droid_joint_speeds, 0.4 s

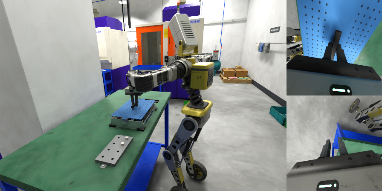R joints 80 94 -73 126 -85 96 -11, 300 -385 147, 0 0 -100, -68 73 0, 24. L joints 92 95 -95 136 88 -88 -30, 274 344 97, 0 0 -100, 95 32 0, 16. Torso joints 425. Base. Camera -376 1051 478, 60 -74 -32, -79 -61 -5

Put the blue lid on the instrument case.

[0.00, 0.00, 0.00, 0.00, 0.00, 0.00, 0.00, 0.78, -0.06, -0.01, -0.04, -0.01, -0.07, 0.07, 0.00, 1.00, 0.000, 0.000, 0.000, 0.000]
